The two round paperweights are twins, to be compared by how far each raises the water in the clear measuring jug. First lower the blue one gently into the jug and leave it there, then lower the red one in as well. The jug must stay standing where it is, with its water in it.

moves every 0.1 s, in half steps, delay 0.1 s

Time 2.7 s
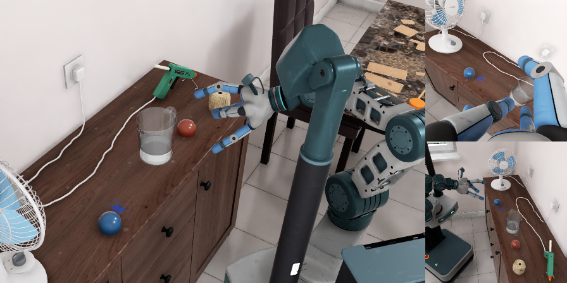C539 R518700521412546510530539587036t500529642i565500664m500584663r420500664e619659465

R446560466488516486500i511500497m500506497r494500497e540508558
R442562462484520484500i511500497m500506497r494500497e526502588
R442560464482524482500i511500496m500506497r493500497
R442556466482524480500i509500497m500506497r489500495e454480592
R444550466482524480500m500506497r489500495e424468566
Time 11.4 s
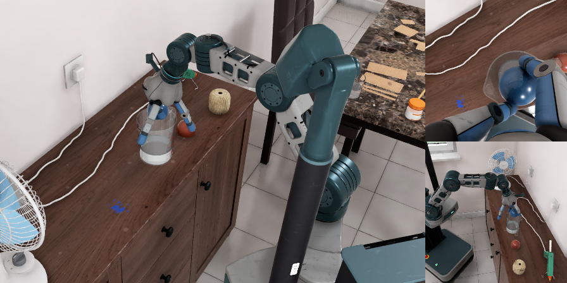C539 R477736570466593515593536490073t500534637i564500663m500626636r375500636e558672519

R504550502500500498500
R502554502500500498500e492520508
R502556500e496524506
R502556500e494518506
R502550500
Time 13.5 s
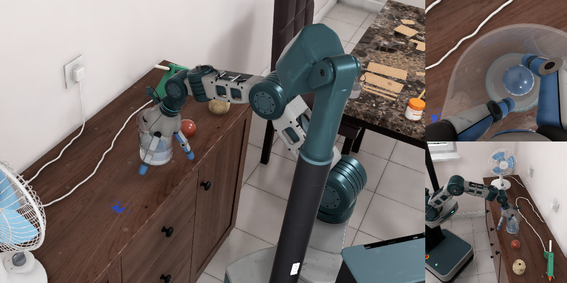C539 R477764570467593515593534490077t500530641i569500660m500626636r375500636e555680522

Ri505500496
hold
Ri501500498
Ri495500500
Ri491500501
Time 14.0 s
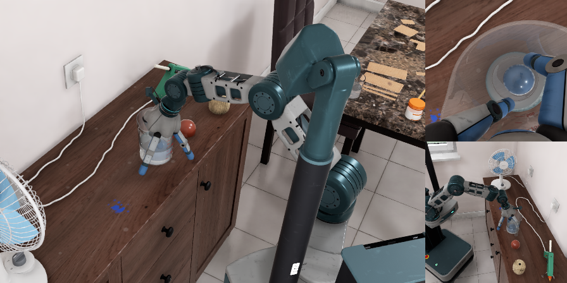C539 R477764570467593515593534490077t500530641i571500656m500626636r375500636e555680522

Ri491500502
Ri493500503
R500488498i500500501
R500466498i504500500
R500442500
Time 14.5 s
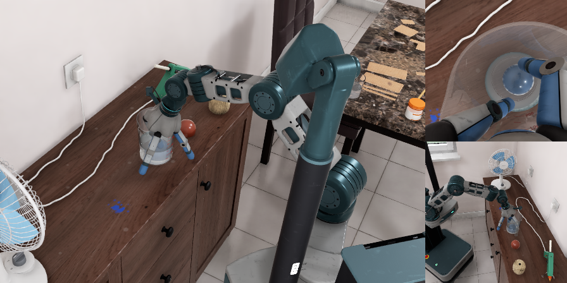C539 R478763570467593515593534490077t500530641i561500658m500626636r375500636e555679522

R500420500
R502408502
R504402504498498498500i501500500
R522418520498492496500e512490510
R548450542500482492500e518506528
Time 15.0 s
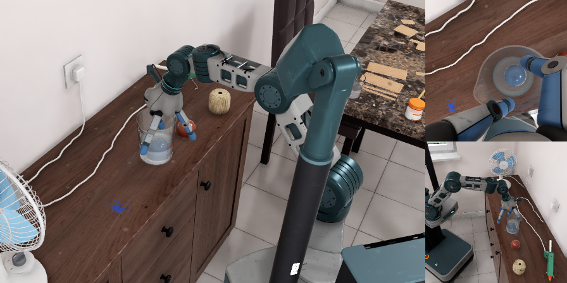C539 R478743571467593515594534491077t500530641i565500658m500626636r375500636e558673520

R566484558500472490500
R568510560500468488500
R562528554500468486500
R558534550502468486500
R554542548504468488500
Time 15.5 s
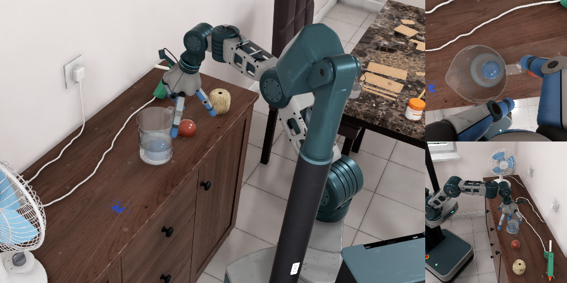C539 R493739584474596508596525513077t500530641i566500658m500626636r375500636e562676529

R552550548504468488500
R546560544504470490500e508544534
R538568540504472490500
R524568528504480492500
R508556516504488496500
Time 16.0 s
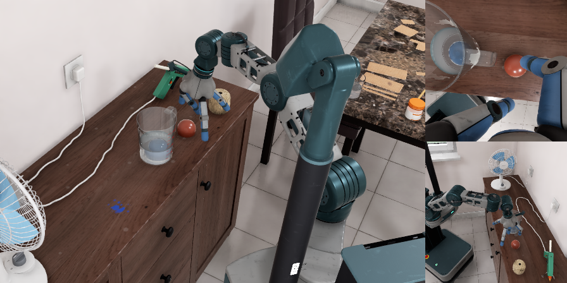C539 R506753595482598505590515541077t500530641i566500658m500626636r375500636e564686538

R500538508
hold
R500504500
hold
hold
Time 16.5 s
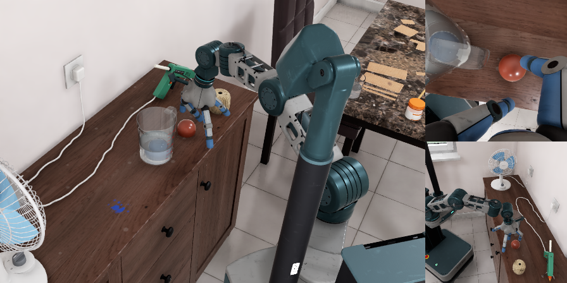C539 R508762598483598505588512546077t500530641i566500658m500626636r375500636e563690539

Ri509500500
Ri508500500
Ri507500500
Ri506500500
Ri505500500
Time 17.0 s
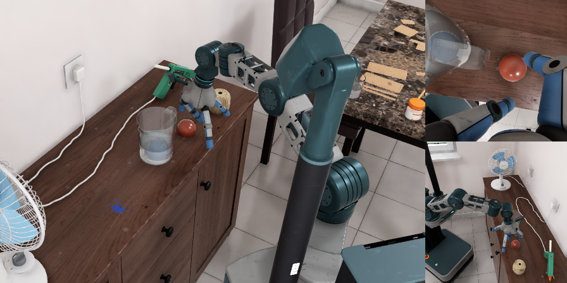C539 R508762598483598505588512546077t500530641i573500658m500626636r375500636e563690539

Ri505500500
Ri505500500
Ri505500500
Ri505500500
Ri505500500
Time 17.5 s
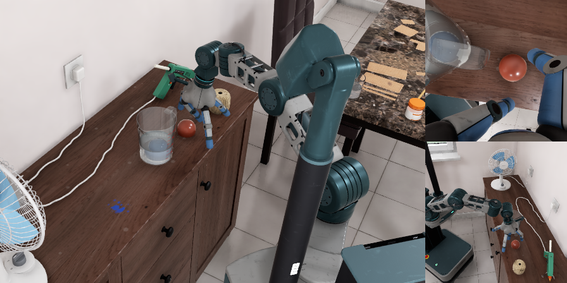C539 R508762598483598505588512546077t500530641i581500658m500626636r375500636e563690539

Ri505500500
hold
hold
R496518502
R494536502
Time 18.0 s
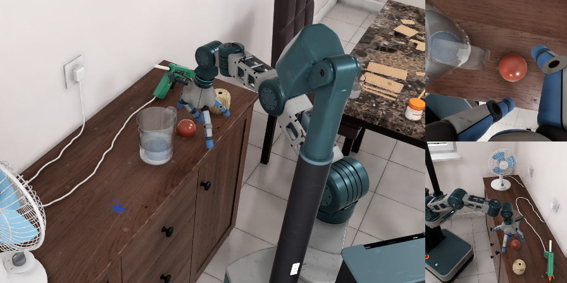C539 R508762598483598505588512546077t500530641i587500658m500626636r375500636e563690539

R490546504
R490542504
R492534504
R494524504
R496512502
